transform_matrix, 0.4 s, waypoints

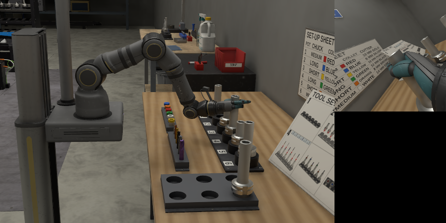R 660 -32 169, 98 21 5, 19 -96 21, 0, tips 22 60 82, 17 62 106, 6 25 63. Base. Camera 211 -1543 616, 9 95 -30, 100 -9 2
matrix: -0.090 0.193 0.977 0.660 0.193 -0.959 0.207 -0.032 0.977 0.207 0.049 0.169; gripper: 0.000; thumb: 0.022 0.060 0.082; index: 0.017 0.062 0.106; middle: 0.006 0.025 0.063
base: 0.000 0.000 0.000

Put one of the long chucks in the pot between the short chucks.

matrix: -0.079 0.198 0.977 0.660 0.193 -0.959 0.210 -0.032 0.978 0.205 0.037 0.169; gripper: 0.007; thumb: 0.020 0.034 0.100; index: 0.016 0.082 0.105; middle: 0.005 0.029 0.077
